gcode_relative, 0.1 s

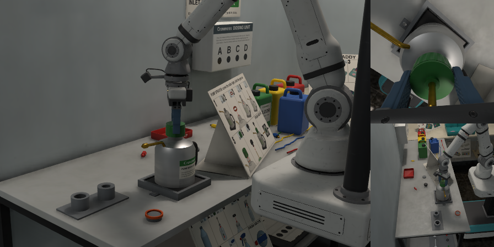R 455 136 944, 0 0 -100, 69 -72 0, 55. Base. Camera -383 1139 1309, 60 -75 -26, -78 -63 2

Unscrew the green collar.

G91 G1 X0.0 Y0.0 Z0.0 A0.0 B0.0 C11.8 S44.6
